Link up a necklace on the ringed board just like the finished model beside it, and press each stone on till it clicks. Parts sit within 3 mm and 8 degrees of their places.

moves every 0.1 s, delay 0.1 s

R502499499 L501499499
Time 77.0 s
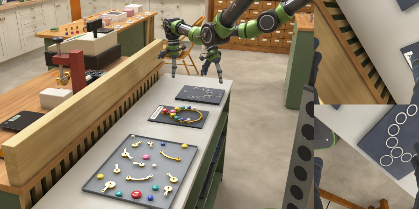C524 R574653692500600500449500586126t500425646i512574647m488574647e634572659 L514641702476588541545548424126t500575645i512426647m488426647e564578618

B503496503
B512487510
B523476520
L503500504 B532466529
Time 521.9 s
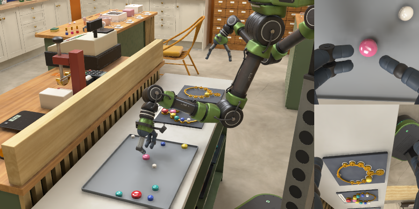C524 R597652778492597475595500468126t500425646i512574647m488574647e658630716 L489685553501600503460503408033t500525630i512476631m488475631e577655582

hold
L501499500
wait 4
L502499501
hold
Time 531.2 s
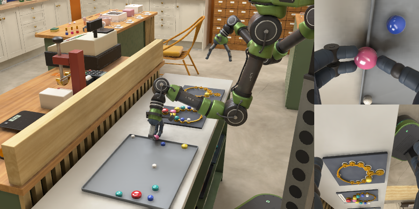C524 R597652778492597475595500468126t500425646i512574647m488574647e658630716 L499691591500600503469503405023t500521629i512481630m488481630e586658591

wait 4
L501500499
hold
L501500498
hold
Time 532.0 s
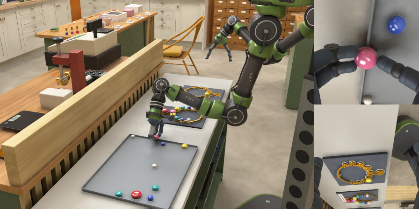C524 R597652778492597475595500468126t500425646i512574647m488574647e658630716 L499691591500600503468503405023t500521629i512481631m488480630e586658591

L501501499
hold
hold
L500501499
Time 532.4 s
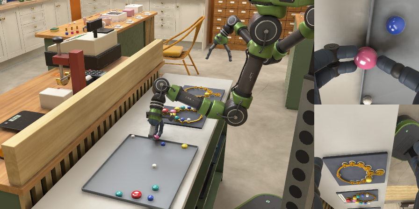C524 R597652778492597475595500468126t500425646i512574647m488574647e658630716 L499692590500600503468503405023t500521629i512481631m488480630e586658590

L500502499
L501499499
L501499500
hold
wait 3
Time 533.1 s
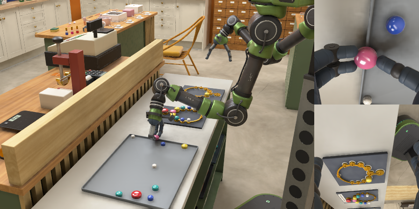C524 R597652778492597475595500468126t500425646i512574647m488574647e658630716 L499691590500600503468503405023t500521629i512481631m488480630e586658590

Lt500498499i500501500m500501500
L500500499t500499500
Lt500501500i500499500m500499500
Lt500502500i500498500m500498500
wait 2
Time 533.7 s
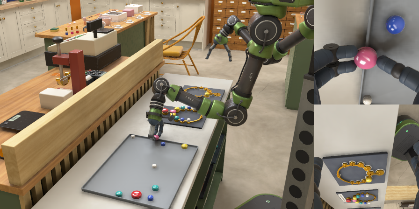C524 R597652778492597475595500468126t500425646i512574647m488574647e658630716 L499691590500600503468503405026t500522629i512479631m488479630e586658590

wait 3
L501500499501500499500
L501501499502500499500
L501502499503500499500t500499500
L501502500
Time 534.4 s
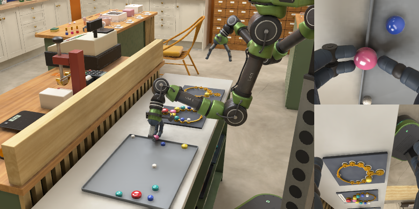C524 R597652778492597475595500468126t500425646i512574647m488574647e658630716 L499692590501600504469504405027t500523629i512479631m488478631e586658590

L501502500502500499500
L501501500502500499500
hold
L501500500
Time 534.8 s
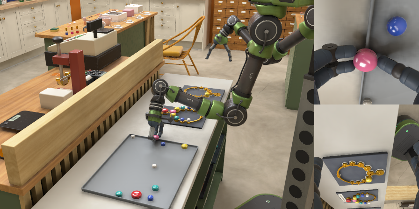C524 R597652778492597475595500468126t500425646i512574647m488574647e658630716 L499693590502600507469507405026t500522629i512479631m488478631e586658590

hold
hold
hold
Lt500496501i500505500m500505500
hold
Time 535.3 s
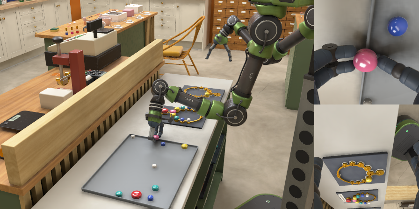C524 R597652778492597475595500468126t500425646i512574647m488574647e658630716 L499693590502600507469507405024t500521629i512480631m488479631e586658590

Lt500501501i500505500m500502500
Lt500499499i500501499
Lt500496497i500502498m500502498
L500500499t500494497
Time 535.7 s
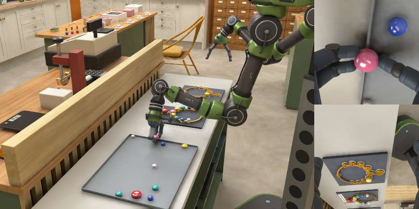C524 R597652778492597475595500468126t500425646i512574647m488574647e658630716 L499693590502600507469507405023t500521629i512481631m488480631e586658590

Li500503499m500503499
Li500503499
hold
Lm500504499
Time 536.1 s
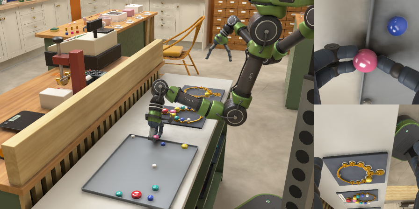C524 R597652778492597475595500468126t500425646i512574647m488574647e658630716 L499693590502600507469507405022t500520629i512481631m488480631e586658590

hold
L501497500
L501494501
L503487503501501500500
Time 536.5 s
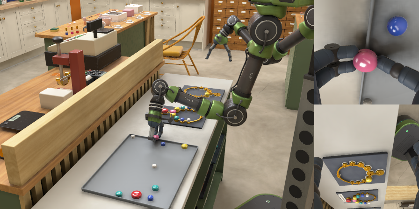C524 R597652778492597475595500468126t500425646i512574647m488574647e658630716 L499692591502600507469507405022t500520629i512481631m488480631e585658590

L506482508501503500500
L513480520500508500500
L520482532500512500500
L526484541500515500500
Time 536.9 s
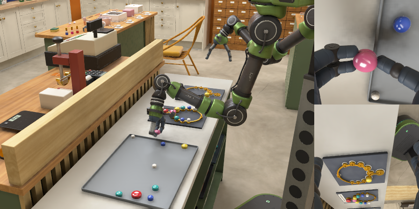C524 R597652778492597475595500468126t500425646i512574647m488574647e658630716 L502686596503600507462508408022t500520629i512481631m488480631e587658591

L529486545500516500500
L530487546500517500500
L530489547500517500500
L530492547501517499500
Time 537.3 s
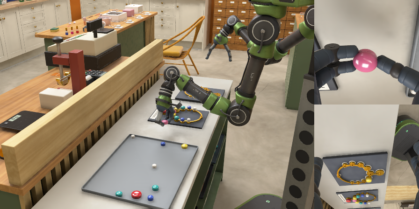C524 R597652779492597475595500468126t500425646i512574647m488574647e658630716 L512682612503600506444507417022t500520629i512481631m488480631e593659592

L529496547501518499500
L528499548501519499500
L527500548501519500500
L528499548501518500500
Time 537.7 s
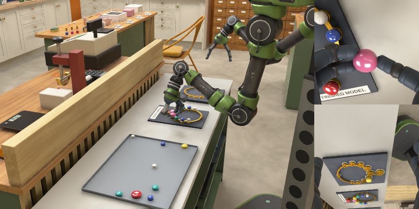C524 R597652779492597475595500468126t500425646i512574647m488574647e658630716 L523681631505600505425507434022t500520629i512481631m488480631e596659594

L528498548501518500500
L529499548501519499500
L528500548501519499500
L529500547501519499500
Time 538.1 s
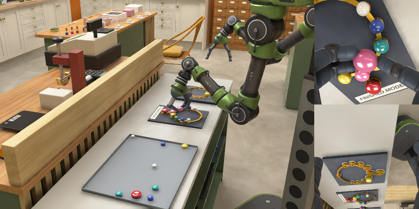C524 R597652779492597475595500468126t500425646i512574647m488574647e658630716 L532681648507600503413508452022t500520629i512481631m488480631e597659596

L530500547500518500500
L531499547500518500500
L531499547501518500500
L530499548501519499500
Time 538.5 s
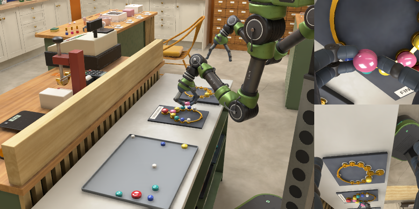C524 R597652779492597475595500468126t500425646i512574647m488574647e658630716 L541681663507600502405507470022t500520629i512481631m488480631e597659600

L530500547501519499500
L529500548501519499500
L529500547501519500500
L528499547501519500500
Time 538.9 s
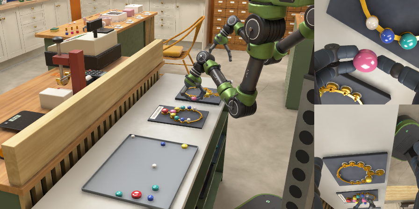C524 R597652779492597475595500468126t500425646i512574647m488574647e658630716 L553681682508600500400508495022t500520629i512481631m488480631e597657608

L529499546500518500500
L529499547501518499500
L530499547501517499500
L529499548501516500500
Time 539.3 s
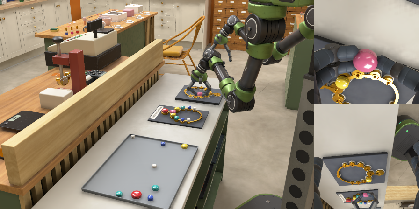C524 R597652779492597475595500468126t500425646i512574647m488574647e658630716 L561681697508600498401508514022t500520629i512481631m488480631e597655617

L529499548500515500500
L528500546500513500500
L527500542501511499500
L523500535501509499500
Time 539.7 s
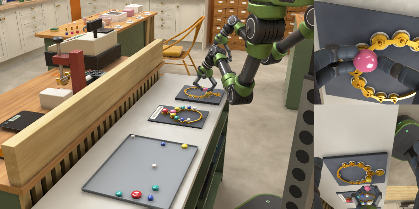C524 R597652779492597475595500468126t500425646i512574647m488574647e658630716 L571681713507600496405508530022t500520629i512481631m488480631e598650628

L518500527501507500500
L511500517
L506500510501502500500
hold
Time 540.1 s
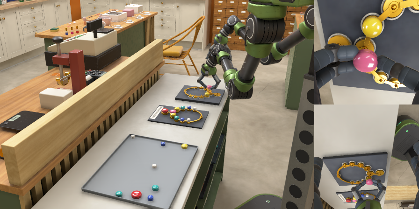C524 R597652779492597475595500468126t500425646i512574647m488574647e658630716 L576682721507600496407508536022t500520629i512481631m488480631e600647634

hold
hold
L500499498
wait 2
L501501498
L501503498t500497499m500504498
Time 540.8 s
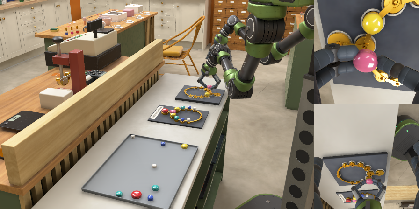C524 R597652779492597475595500468126t500425646i512574647m488574647e658630716 L576682721508600497407508536022t500520629i512481631m488480631e600647634

L502506497
L502508497
L502509497
L502509497
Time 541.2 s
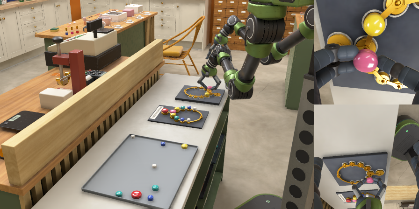C524 R597652779492597475595500468126t500425646i512574647m488574647e658630716 L577685721508600497407508536022t500520629i512482631m488480630e600648633

L501508497
L501506498
L500504499
L500502499
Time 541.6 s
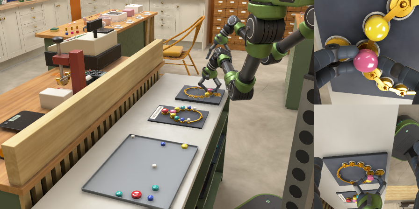C524 R597652779492597475595500468126t500425646i512574647m488574647e658630716 L577687720508600497407508536022t500520629i512482631m488481630e600649632

hold
hold
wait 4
L499499498
hold
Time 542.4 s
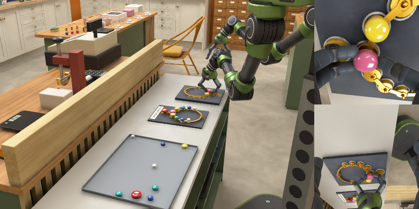C524 R597652779492597475595500468126t500425646i512574647m488574647e658630716 L577688720508600497407508536022t500520629i512482631m488481630e600649632

hold
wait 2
L501500499
L501500500
hold
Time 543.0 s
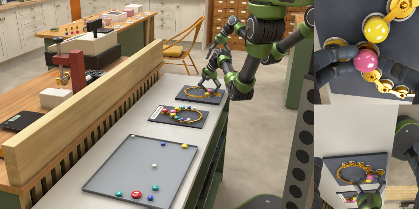C524 R597652779492597475595500468126t500425646i512574647m488574647e658630716 L577688720508600497407508536022t500520629i512482631m488481630e600649632

L501500499
L500501498
L500502498
hold
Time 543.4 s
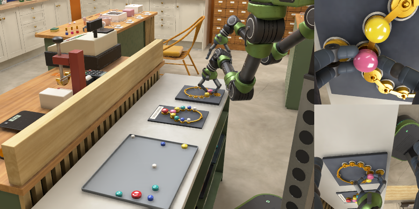C524 R597652779492597475595500468126t500425646i512574647m488574647e658630716 L577688720508600497407508536022t500520629i512482631m488481630e600649631

L500501499
hold
L500500500
L500500500
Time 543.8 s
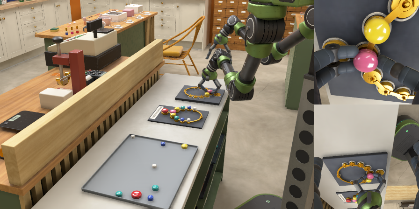C524 R597652779492597475595500468126t500425646i512574647m488574647e658630716 L577689720508600497407508536022t500520629i512482631m488481630e600649631

hold
L500501499
hold
L500501498
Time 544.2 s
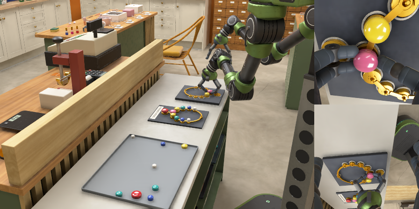C524 R597652779492597475595500468126t500425646i512574647m488574647e658630716 L577689721508600497407508536022t500520629i512482631m488481630e600649632

hold
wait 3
L500501499
hold
hold
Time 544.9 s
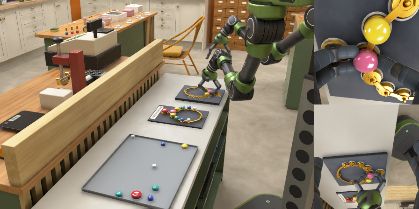C524 R597652779492597475595500468126t500425646i512574647m488574647e658630716 L577689721508600497407508536022t500520629i512482630m488481630e600649631

L500502498
hold
hold
hold
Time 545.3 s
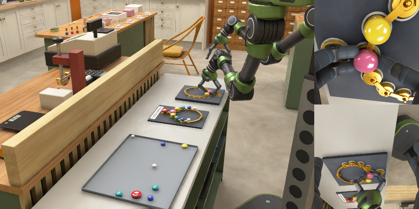C524 R597652779492597475595500468126t500425646i512574647m488574647e658630716 L577690720508600497407508536022t500520629i512482630m488481630e600649631

L500503499t500496498i500501500
hold
L499503499
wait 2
L500503498
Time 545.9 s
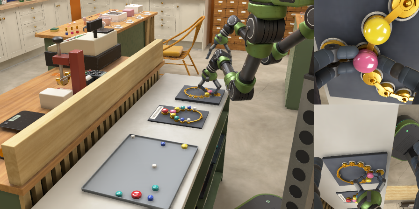C524 R597652779492597475595500468126t500425646i512574647m488574647e658630716 L577690721508600497407508536022t500520629i512481630m488480630e600649632

Lt500494497i500503500m500505498
L500504498i500504500
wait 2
Lm500505499
L500505499
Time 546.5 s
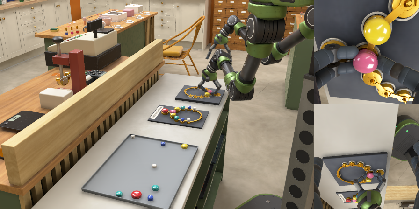C524 R597652779492597475595500468126t500425646i512574647m488574647e658630716 L577690721508600497407508536021t500519628i512482629m488481629e600649631

hold
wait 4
L500503498
L500501498t500495498i500503501m500504499
Lt500498499i500501500m500502499
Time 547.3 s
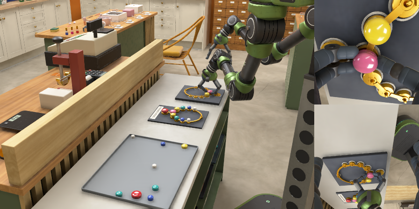C524 R597652779492597475595500468126t500425646i512574647m488574647e658630716 L577690721508600497407508536021t500519628i512482629m488481629e600649631

Lt500501500i500499500m500499500
Lt500502500i500498500m500498500
Lt500503500i500497500m500497500
hold
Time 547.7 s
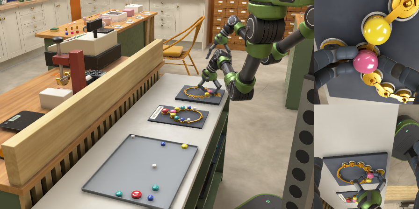C524 R597652779492597475595500468126t500425646i512574647m488574647e658630716 L577690720508600497407508536024t500522628i512481629m488479629e600649631

L500500499
L500498499i500497501m500501500
L500496499m500501500
L500492498501500501500m500501500
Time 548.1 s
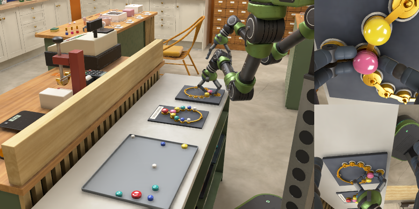C524 R597652779492597475595500468126t500425646i512574647m488574647e658630716 L577690720508600497407508536027t500523628i512478629m488478629e600649631

L500488498501500502500t500501501i500499501m500499501
L500487498501500503500i500499501
L501487498501500504500m500498501
L501490499502501504500t500501501
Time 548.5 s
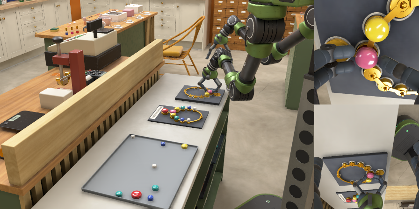C524 R597652779492597475595500468126t500425646i512574647m488574647e658630716 L577686720505600498407505536029t500524629i512477630m488477630e601649631

L500493498
hold
hold
L500499499
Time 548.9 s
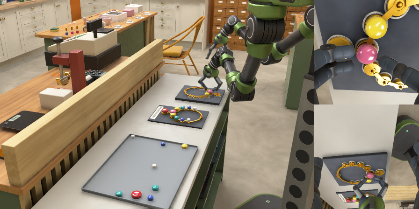C524 R597652779492597475595500468126t500425646i512574647m488574647e658630716 L577684720502600499407502537030t500524630i512477630m488477630e601649630

Lt500495500i500504501m500504501
hold
Lt500495499i500505500m500505500
Lt500495500i500505500m500505500
Lt500495500i500505500m500506500
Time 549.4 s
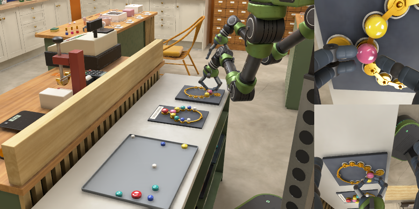C524 R597652779492597475595500468126t500425646i512574647m488574647e658630716 L577684720502600499407502537020t500519629i512482631m488481631e601649631

Lt500495500i500505500m500505500
Lt500495500i500505500m500505500
Lt500495500i500505500m500505500
Lt500495500i500505500m500505500
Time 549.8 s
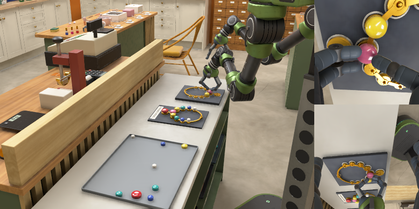C524 R597652779492597475595500468126t500425646i512574647m488574647e658630716 L577684720502600499407503537009t500513629i512487631m488487631e601649631

Lt500495500i500505500m500505500
Lt500495500i500505500m500505500
Lt500495500i500505500m500505500
Lt500499499i500501499m500501499
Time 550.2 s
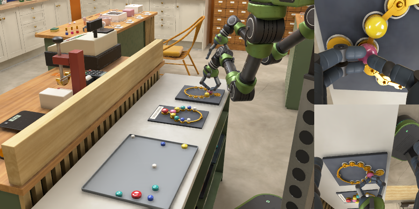C524 R597652779492597475595500468126t500425646i512574647m488574647e658630716 L577684720502600499407502537000t500507630i512493631m488493631e601649631

Lt500497498i500503498m500503498
Lt500495496i500505497m500505497
Lt500493496m500506497
hold
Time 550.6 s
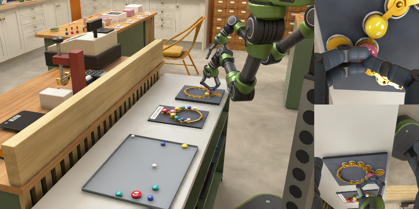C524 R597652779492597475595500468126t500425646i512574647m488574647e658630716 L577684720502600499407502537000t500503627i512496629m488496630e601649631

Lt500496498m500503499
Lt500496498i500503499m500503499
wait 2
L500500499i500504498m500504498
L499501499
hold
L500501499
L500501499
